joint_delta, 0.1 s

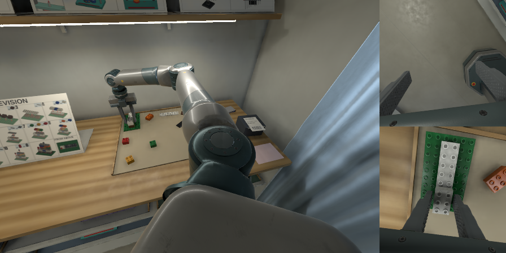R joints 88 66 -94 75 -89 83 -114, 617 -593 53, 0 0 -100, -83 -55 0, 42. L joints 142 63 -111 91 114 -116 29, 495 488 425, 0 0 -100, 0 -100 0, 128. Torso joints 625. Base. Head -72 41. Camera 81 -81 578, 22 -72 -66, -95 -30 0

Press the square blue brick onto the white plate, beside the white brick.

R506501502501501508500500 L500501500501500500500500 B500500500
